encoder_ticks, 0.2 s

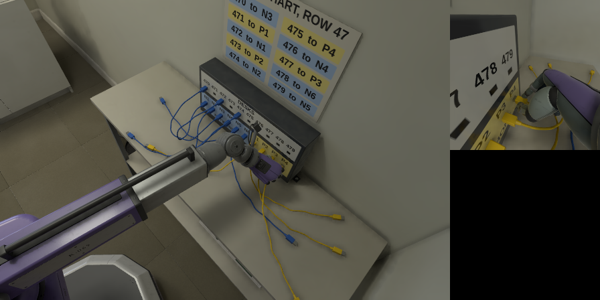R joints -5 89 170 -40 -55 107, 853 -22 82, 59 14 -80, 24 -97 1, 0, tips 16 38 121, 16 62 122, 7 33 70, -8 29 64, -17 31 57. Torso joints 542. Base. Camera 419 -312 873, 33 46 -82, 85 -52 5
1994,3063,170,1596,1427,3265,0,16,38,121,16,62,122,7,33,70,-8,29,64,-17,31,57,542,0,0,2048

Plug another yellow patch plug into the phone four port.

1988,3061,178,1594,1427,3271,0,21,68,105,23,28,107,7,32,70,-8,29,63,-16,31,57,542,0,0,2048
